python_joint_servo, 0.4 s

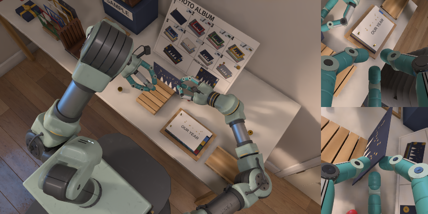R joints 69 23 -75 80 -70 50 -163, 557 94 897, 0 93 -38, 100 0 0, 14, tips 0 -15 147, 13 8 146, -13 8 146. L joints 146 -16 143 127 44 104 140, 408 139 1035, 17 -72 -67, -38 -67 63, 19, tips 0 18 147, 15 -9 147, -15 -9 147. Torso joints 279. Base. Camera 84 -161 1802, 33 26 -91, 65 -76 2
right.servo_j([1.207, 0.404, -1.316, 1.401, -1.222, 0.868, -2.837])
right.gripper.move(0.014)
right.move_thumb(0.000, -0.015, 0.147)
right.move_index(0.013, 0.008, 0.146)
right.move_middle(-0.013, 0.008, 0.146)
left.servo_j([2.541, -0.285, 2.494, 2.222, 0.770, 1.808, 2.437])
left.gripper.move(0.019)
left.move_thumb(0.000, 0.018, 0.147)
left.move_index(0.015, -0.009, 0.147)
left.move_middle(-0.015, -0.009, 0.147)
torso.move(0.279)
base.move(0.000, 0.000, 0.000)

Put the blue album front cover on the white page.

right.servo_j([1.203, 0.384, -1.320, 1.388, -1.228, 0.857, -2.833])
right.move_thumb(0.000, -0.015, 0.146)
right.move_index(0.014, 0.008, 0.147)
left.gripper.move(0.020)
left.move_index(0.016, -0.009, 0.147)
left.move_middle(-0.016, -0.009, 0.147)
